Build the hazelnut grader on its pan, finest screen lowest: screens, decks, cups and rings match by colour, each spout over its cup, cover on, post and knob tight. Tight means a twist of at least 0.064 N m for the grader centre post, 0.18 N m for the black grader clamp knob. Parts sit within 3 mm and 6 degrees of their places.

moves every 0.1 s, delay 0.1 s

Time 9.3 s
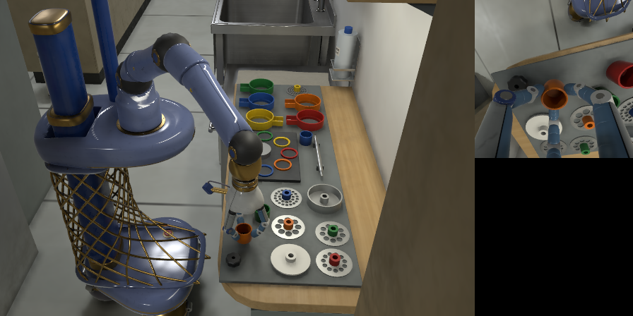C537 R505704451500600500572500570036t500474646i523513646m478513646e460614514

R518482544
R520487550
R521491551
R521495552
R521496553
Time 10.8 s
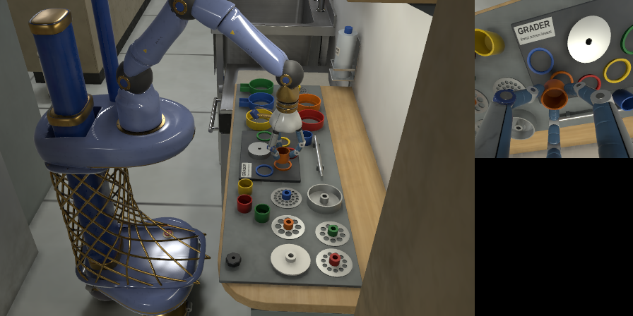C537 R535701524500600500572500569036t500474646i524513646m478513646e469598548

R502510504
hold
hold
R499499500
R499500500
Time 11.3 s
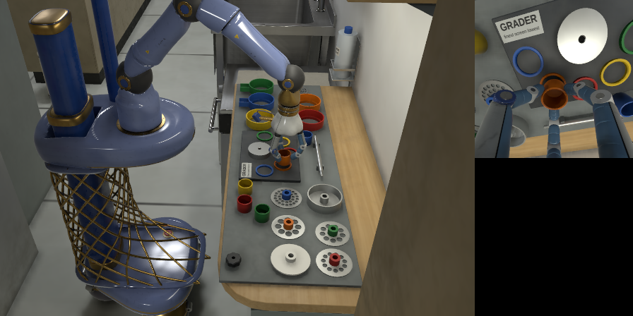C537 R535704526500600500572500569036t500474646i524513646m478513646e470599548

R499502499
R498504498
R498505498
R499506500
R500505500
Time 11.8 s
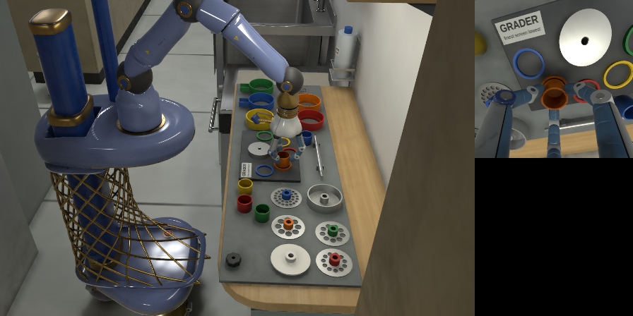C537 R535706525500600500572500569036t500474646i524513646m478513646e470599547

R500504500
R500502500
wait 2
Rt500506498i493496497m507497498
Rt500501500i499500500m501500500
Rt500499500i501500500m499500500
Rt500498500i501501500m499501500
Rt500498500i502501500m498501500
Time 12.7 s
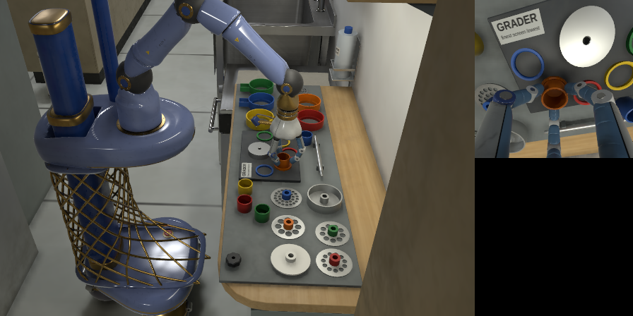C537 R535707525500600500572500569041t500472647i526514647m476514647e471599547

Rt500497500i502501500m498501500
Rt500494500i505503500m494503500
Ri504502500
Rt500496500i503502500
Ri501501500
R500496499
R499487498
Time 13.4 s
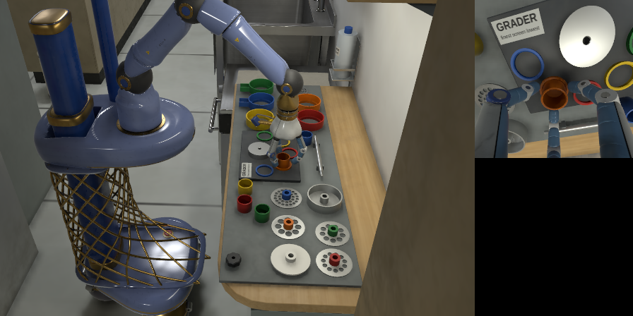C537 R535707525500600500572500569052t500466647i530517647m471517647e471599547

R498479493
R495475485500501500500
R491479473
R488488462500501500500
R486496454
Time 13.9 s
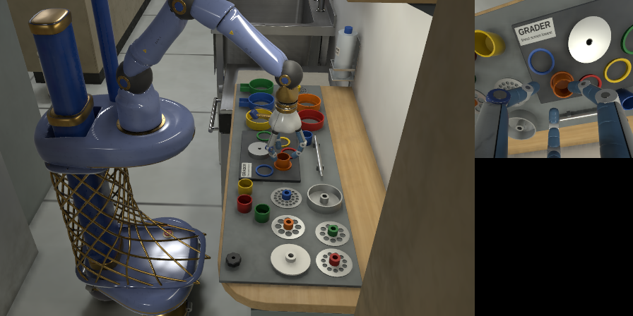C537 R532697517500600500573500569052t500466647i530517647m470517647e466597545

R484502451500501500500
R484505450499502500500
R484506450
R484507451
R484507452500501500500
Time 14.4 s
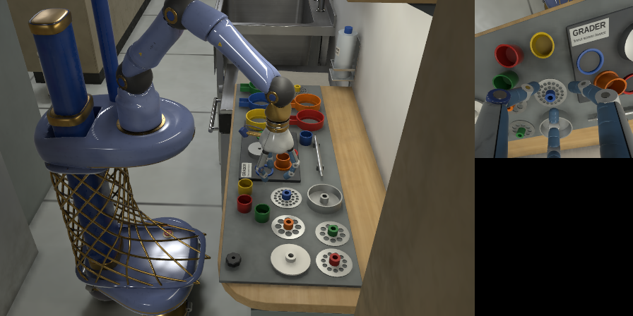C537 R524699491500600500574500567052t500466647i530517647m470517647e464601533

R486508457
R489508463499502499500
R491509472
R493509481
R496508490
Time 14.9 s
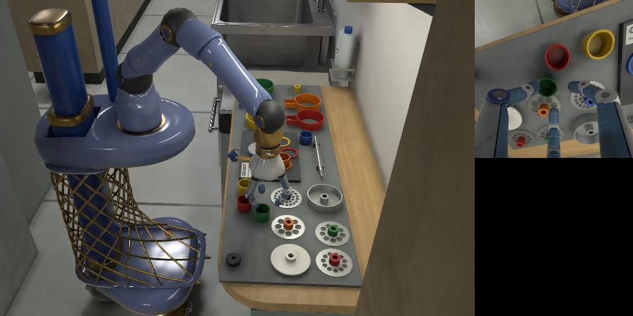C537 R518703472501600500575500566053t500466647i530517647m470517647e464608524

R499504496
hold
hold
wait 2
R500504501t500505500i496498500m505497500
R499508502500500501500
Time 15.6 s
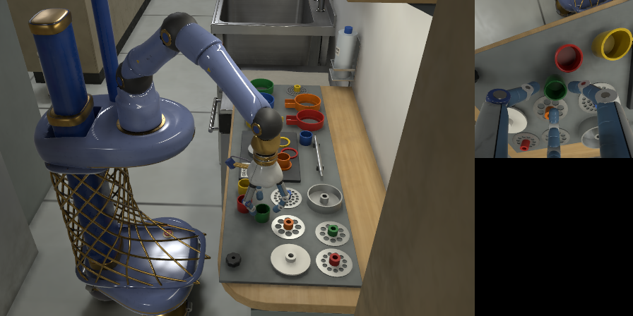C537 R517705470501600500576500566052t500466647i530517647m471517647e464609523

R499511502t500505500i496498500
R500511502t500505500i496498500m505497500
R500508501t500505500i496498500m505497500
R499505500t500505500i496498500
R499503500t500501499i499499499m502499499
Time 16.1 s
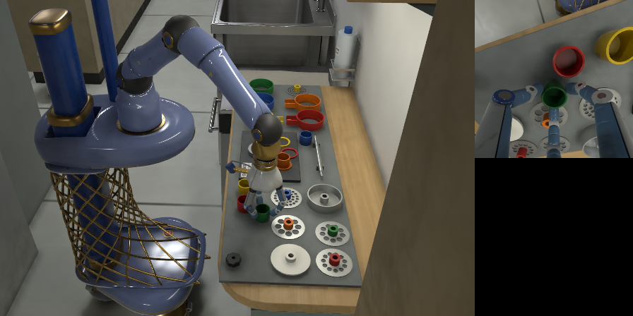C537 R517710471500600500575500566039t500473647i525514647m477513647e465610522

Rt500505498i494496497m507496497
R500501500t500509496i488493495m513492494
Rt500511496i486492494m515491493
hold
Ri487493495
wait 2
R500491501
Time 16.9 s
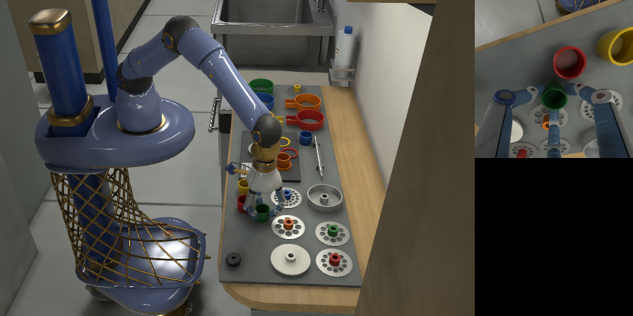C537 R517711471500600500575500566036t500474646i524513646m478513646e465610522

R500483503
R501475510
R501474520
R502478534
R502487546
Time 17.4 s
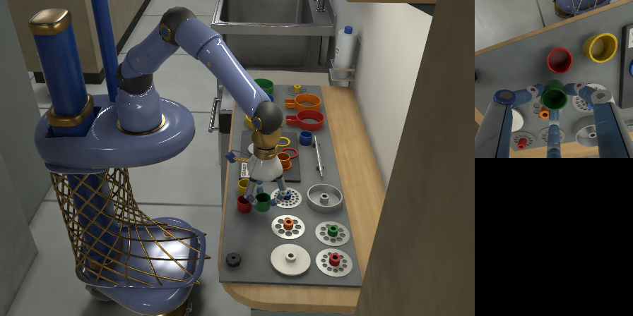C537 R517701477500600499576500566036t500474646i524513646m478513646e462602529

R502493553
R502497555
R503498557
R504499557
R504499557
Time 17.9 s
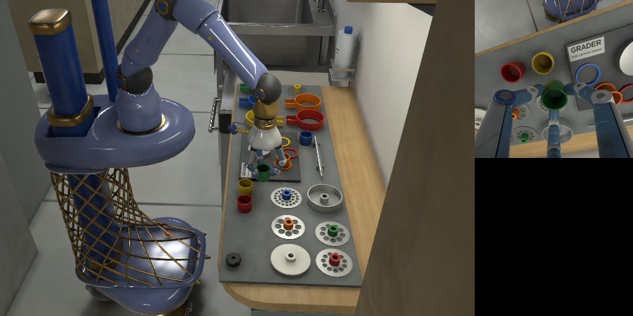C537 R518698505500600499576501566036t500474646i524513646m478513646e459593544

R503500557
R504500557
R504499557
R504498556
R504498556
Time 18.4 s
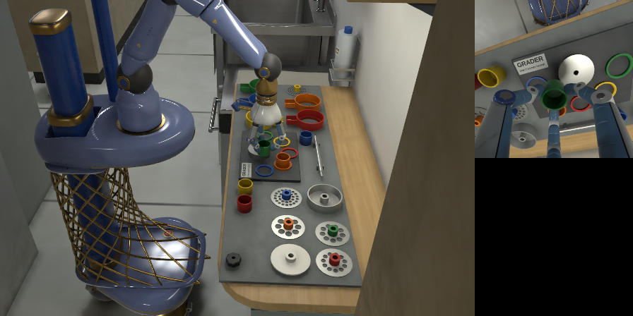C537 R521698535500600499576501565036t500474646i523513646m478513646e457588556

R503500554
R502502551
R502508545
R502512535
R502515521501500500500
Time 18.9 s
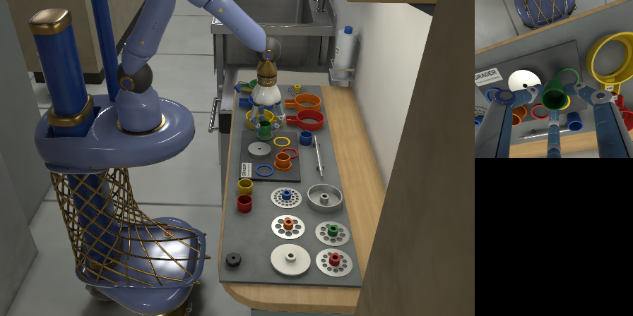C537 R522700560500600499576501566036t500474646i524513646m478513646e458588564

R501514510
R500509503
hold
hold
hold
